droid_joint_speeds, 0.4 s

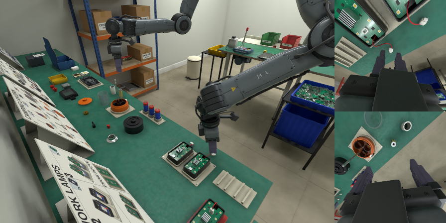R joints 18 -2 -9 78 8 -96 2, 530 -182 210, 0 0 -100, 0 -100 0, 94. L joints -15 45 -27 91 -59 -50 72, 170 356 49, -20 6 -98, -29 -96 0, 26. Torso joints 683. Base. Camera 440 815 575, -15 -81 -57, -98 18 0

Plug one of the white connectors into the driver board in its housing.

[0.00, 0.00, 0.00, 0.00, 0.00, 0.00, 0.00, 0.00, 0.00, 0.00, -0.02, -0.01, 0.01, 0.00, -0.04, 0.72, 0.000, 0.000, 0.000, 0.000]
